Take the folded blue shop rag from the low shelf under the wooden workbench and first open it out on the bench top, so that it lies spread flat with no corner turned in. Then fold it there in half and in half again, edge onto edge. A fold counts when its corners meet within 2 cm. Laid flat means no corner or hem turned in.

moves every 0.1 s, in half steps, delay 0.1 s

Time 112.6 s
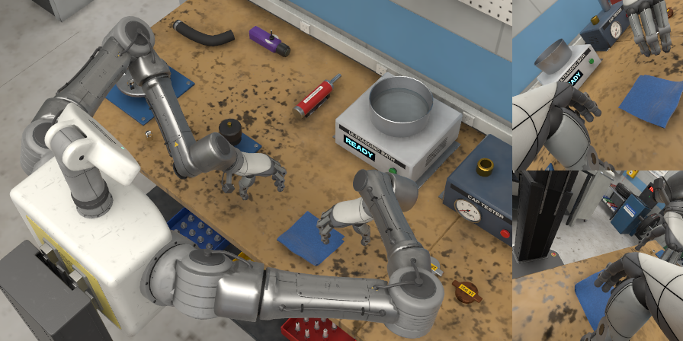C553 R525897489500600499403501525075t511505634i525597635m506597635r488597631e549817405 L476894526500600500408500462074t511494634i525403636m507403636r489403631e399811579

R430524523501538499500
R430522523501538499500
R430522523501538501500
R432524521503538500500
R436532520503534500500
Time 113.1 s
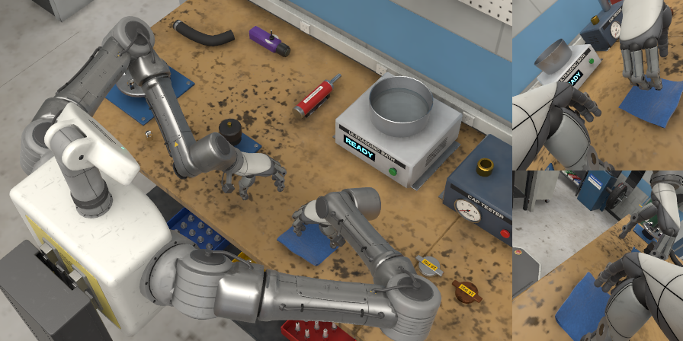C553 R508904495500600498418501558075t511505634i525597635m506597635r488597631e548821404 L476894526500600500408500462074t511494634i525403636m507403636r489403631e399811579

R450544511503520500500
R466556502
R481550494
R490534493
R493522493
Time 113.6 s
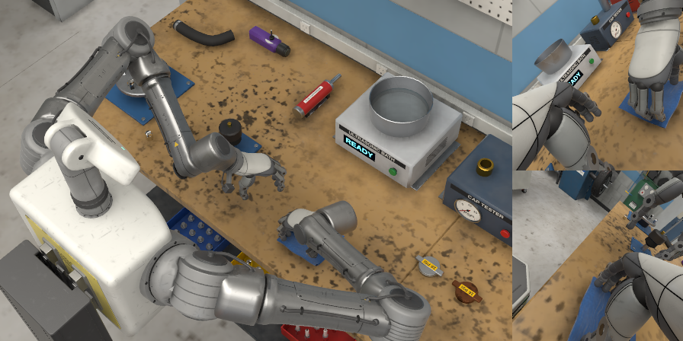C553 R498916497500600499426501567075t511505634i525597635m506597635r488597631e545834405 L476894526500600500408500462074t511494634i525403636m507403636r489403631e399811579

R491516495
R494508497
hold
L497500500
hold
R499498499
